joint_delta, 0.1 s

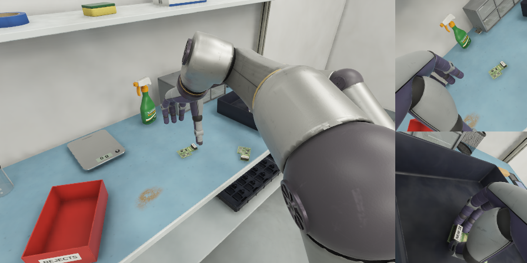R joints 9 48 75 -74 38 83, 704 -442 23, 3 -4 -100, 73 -68 5, 24, tips 16 32 136, 25 74 138, 6 71 138, -13 68 134. L joints -31 16 94 -37 48 33, 525 111 272, 0 0 -100, -98 20 0, 105, tips 17 9 136, 28 -112 138, 5 -113 138, -17 -113 134. Camera 129 424 616, 61 -54 -58, -67 -74 -1

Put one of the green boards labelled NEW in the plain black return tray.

R500499499503501497502t500499500i500501500m500501500r500501500 L502550484479470528479t500488500i499512500m500512500r501512500
